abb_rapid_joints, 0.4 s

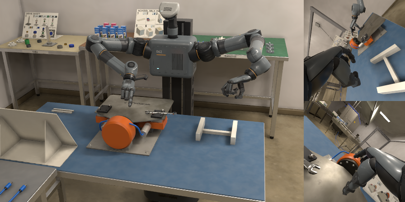R joints 87 77 -98 130 18 -54 94, 598 -111 183, 41 0 -91, 89 21 40, 70, tips 17 -12 122, 29 105 124, 6 44 76, -13 40 67. L joints 60 112 -60 98 158 -61 -90, 518 414 233, 35 -14 -92, -25 94 -24, 16, tips 17 -23 108, 26 -69 109, 6 -44 75, -13 -40 67. Torso joints 586. Base. Camera 2228 515 990, -87 -27 -41, -28 96 -3
T_ROB_R: MoveAbsJ [86.8,76.7,-98.1,129.8,17.8,-54.4,93.9], vmax, fine, tool0;
T_ROB_R: g_MoveTo 70.4;
T_ROB_R: Set_thumb [17.0,-12.4,122.0];
T_ROB_R: Set_index [29.0,105.4,123.7];
T_ROB_R: Set_middle [5.6,43.6,75.5];
T_ROB_R: Set_ring [-13.1,40.1,66.9];
T_ROB_L: MoveAbsJ [60.0,112.3,-60.3,97.7,158.2,-61.0,-89.7], vmax, fine, tool0;
T_ROB_L: g_MoveTo 16.1;
T_ROB_L: Set_thumb [17.5,-23.5,107.6];
T_ROB_L: Set_index [26.0,-68.7,108.9];
T_ROB_L: Set_middle [5.6,-43.6,74.8];
T_ROB_L: Set_ring [-13.1,-40.2,66.5];
Set_torso [585.9];
Set_base [0.0,0.0,0.0];

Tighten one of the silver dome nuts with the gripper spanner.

T_ROB_R: MoveAbsJ [88.7,72.6,-97.1,130.1,24.5,-60.1,94.6], vmax, fine, tool0;
T_ROB_R: g_MoveTo 45.4;
T_ROB_R: Set_thumb [17.1,8.0,116.9];
T_ROB_R: Set_index [27.7,91.9,124.9];
T_ROB_R: Set_middle [5.6,43.7,75.6];
T_ROB_R: Set_ring [-13.2,40.1,66.4];
T_ROB_L: MoveAbsJ [60.0,112.2,-60.3,97.5,158.2,-61.1,-89.8], vmax, fine, tool0;
T_ROB_L: g_MoveTo 16.0;
T_ROB_L: Set_thumb [17.3,-23.9,107.9];
T_ROB_L: Set_index [26.0,-68.7,108.8];
T_ROB_L: Set_middle [5.6,-43.6,74.9];
T_ROB_L: Set_ring [-13.3,-40.0,66.1];
Set_base [0.1,0.0,0.0];
